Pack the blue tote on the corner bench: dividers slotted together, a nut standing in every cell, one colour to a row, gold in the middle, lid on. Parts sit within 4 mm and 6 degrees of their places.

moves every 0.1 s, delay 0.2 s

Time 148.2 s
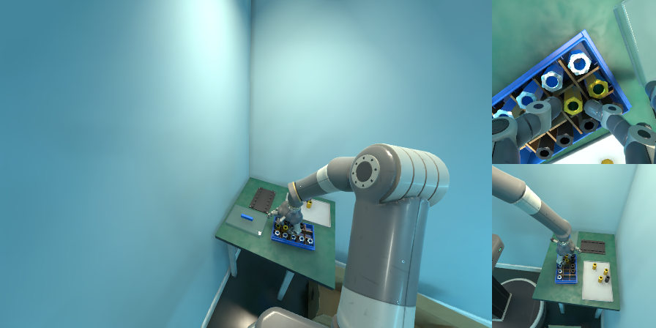C537 R550692368497600506440494580028t500472676i530598675m500524678r470598675e561546304

R510481518500515500500i500513490r500513490e501499498
R516484529499524500500
R519489536499527500500i500505496r500503497
R518492539500527500500r500503497
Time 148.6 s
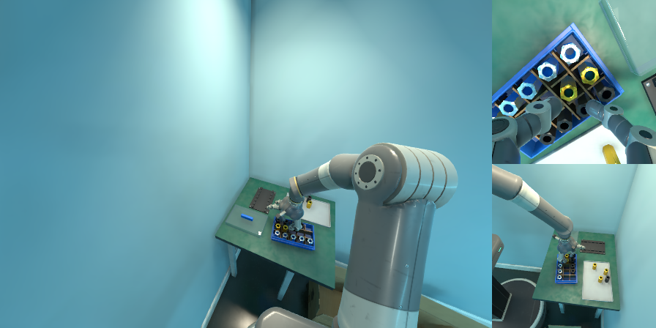C537 R552685373498600506451493587029t500472676i530619661m500525678r470622660e561544302

R518496539500528500500i500501499r500504496
R519500539500528500500
R519503538501526500500
R518504535501525499500r500503497
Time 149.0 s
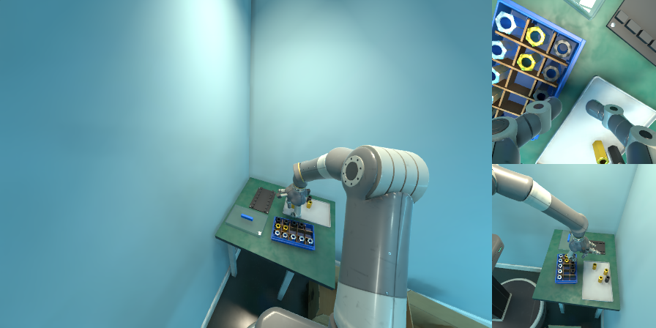C537 R560681389500600505492495600029t500472676i530624658m500525678r470622660e560550310

R515506529501522499500
R513508523501517500500
R509509516501513500500
R505509511501509500500r500503497
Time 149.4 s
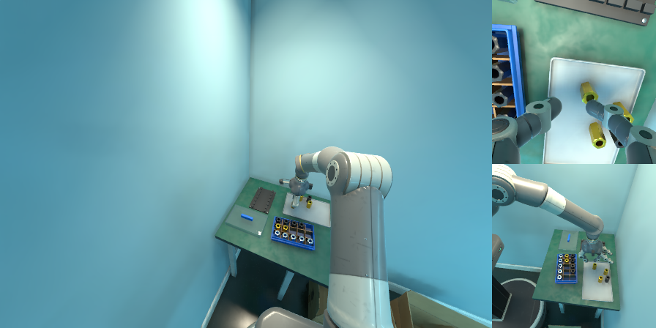C537 R567683405502600505530495595029t500472676i530624657m500525678r470621660e558560320

R502506505501505499500
R501502501
Rr500503497
hold
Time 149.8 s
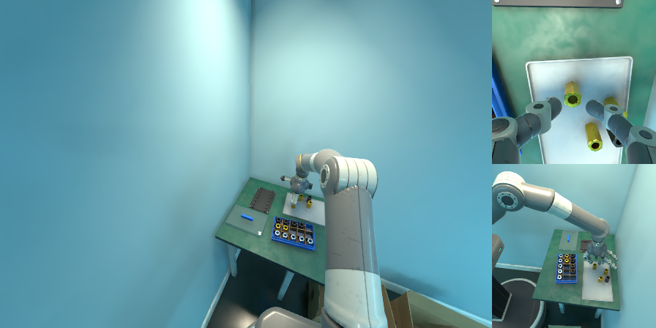C537 R570687410503600504544495589029t500472676i530624657m500525678r470620661e558566324

R500501500r500503497
R500506500500501501500r500503497
R500511499r500506494
R500513499
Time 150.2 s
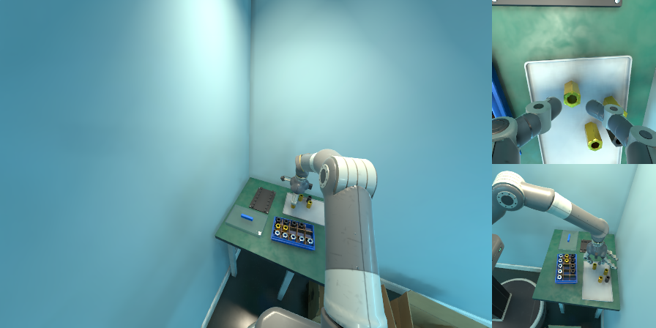C537 R570687410504600505544494589029t500472676i530624657m500525678r470618663e558566324

R499511500
hold
R500501500
hold
